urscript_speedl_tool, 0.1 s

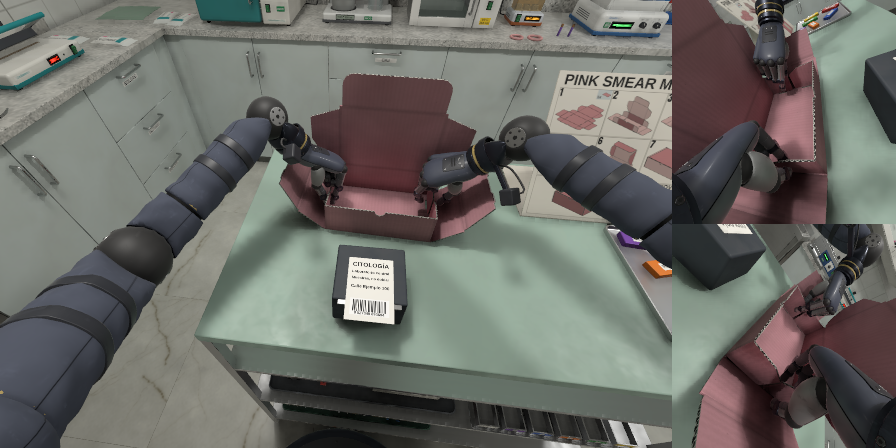R 214 474 490, 4 97 26, -99 0 16, 15, tips 15 26 124, 15 68 125, 7 44 67, -10 40 61, -21 39 55. L -12 472 489, 3 99 -15, -95 -2 -32, 0, tips 11 -40 124, 17 -50 125, 6 -45 63, -10 -42 54, -22 -42 50. Base. Head 0 49. Camera 1381, 0 75 66, 100 0 0

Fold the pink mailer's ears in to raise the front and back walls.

speedl(in_tool([0.000, 0.000, 0.000, 0.00, 0.00, 0.00]), a=5) # right
rq_move(210) # right
set_thumb([0.000, 0.000, 0.000]) # right
set_index([0.000, 0.000, 0.000]) # right
set_middle([0.000, 0.000, 0.000]) # right
set_ring([0.000, 0.000, 0.000]) # right
set_little([0.000, 0.000, 0.000]) # right
speedl(in_tool([0.000, 0.000, 0.000, 0.00, 0.00, 0.00]), a=5) # left
rq_move(255) # left
set_thumb([0.000, 0.000, 0.000]) # left
set_index([0.000, 0.000, 0.000]) # left
set_middle([0.000, 0.000, 0.000]) # left
set_ring([0.000, 0.000, 0.000]) # left
set_little([0.000, 0.000, 0.000]) # left
set_base([0.000, 0.000, 0.00])
set_head([0.00, 0.00])
